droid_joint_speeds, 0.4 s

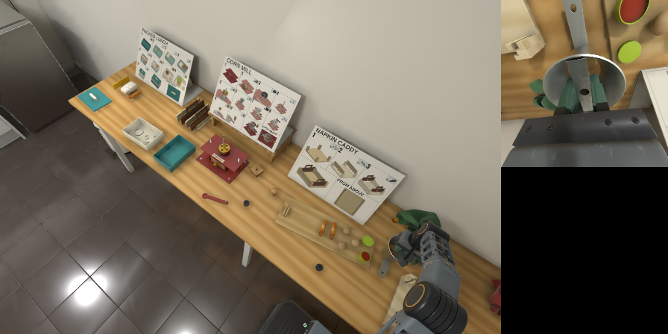R joints 91 40 83 0 56 -5, 55 -530 113, 0 0 -100, 100 7 0, 22. Torso joints 530. Base. Camera 397 94 1121, 31 -43 -85, -76 -65 5

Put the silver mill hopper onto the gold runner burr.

[0.01, -0.10, -0.05, 0.00, 0.15, -0.01, 0.99, 0.000, 0.000, 0.000, 0.000]
